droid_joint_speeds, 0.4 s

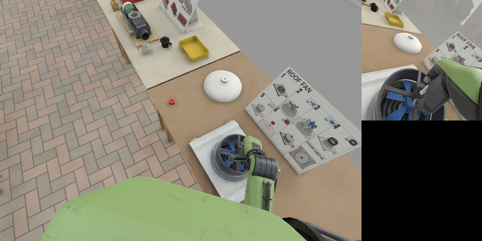R joints -18 2 117 -62 12, 387 -164 167, 2 9 -100, 99 -15 0, 14, tips 16 26 124, 16 66 125, 6 45 63, -10 43 56. Torso joints 912. Base. Camera 111 16 867, 44 12 -89, 26 -96 0

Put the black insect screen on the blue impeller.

[0.00, -0.01, -0.03, 0.03, -0.01, 1.00, 0.000, 0.000, 0.000, 0.000, 0.000, 0.000, 0.000, 0.000, 0.000, 0.000, 0.000, 0.000, 0.000, 0.000, 0.000, 0.000]
